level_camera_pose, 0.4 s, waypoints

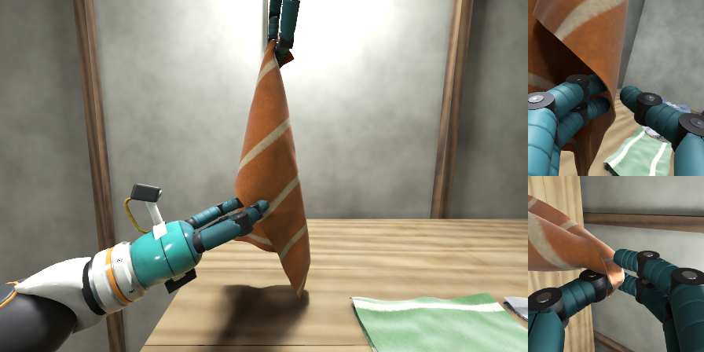R 28 -185 333, -8 52 85, -5 -85 52, 0, tips 0 -4 143, 12 6 145, -12 6 146. L -13 72 249, 82 -29 50, 46 -20 -86, 7, tips 0 12 144, 12 -11 146, -12 -13 146. Base. Head 0 6. Camera 1106, 0 11 99, 100 0 0
R507454333492552585495415552000t500500500i500500500m500500500 L497518312582471550546480414007t500500500i500500500m500500500 B500500500 E500500

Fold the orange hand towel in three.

Rt500507496i500493497m500493497 L497518312582471550546480414002t500498501i500502500m500502500 E500501
